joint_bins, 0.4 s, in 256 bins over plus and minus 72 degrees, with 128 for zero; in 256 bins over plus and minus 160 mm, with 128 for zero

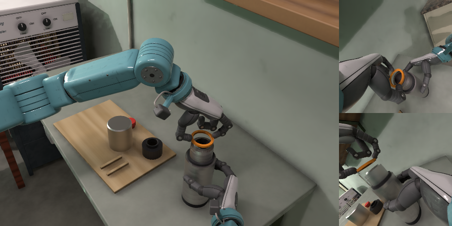R joints 44 9 -35 73 80 -28 31, 621 48 104, 1 98 -17, 100 -1 1, 64, tips 15 9 124, 21 88 126, 4 88 125. L joints 87 18 -58 78 58 -81 21, 620 55 202, 0 0 -100, -87 50 0, 29, tips 16 -18 107, 16 -78 108, 6 -45 65. Torso joints 290. Camera 217 -274 673, 54 58 -61, 75 -65 4

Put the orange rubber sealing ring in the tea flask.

128 128 128 128 128 128 128 132 128 128 128 128 128 128 128 128 128 128 128 128 128 128 128 128 37 129 129 128 128 128 128 128 128 128 128
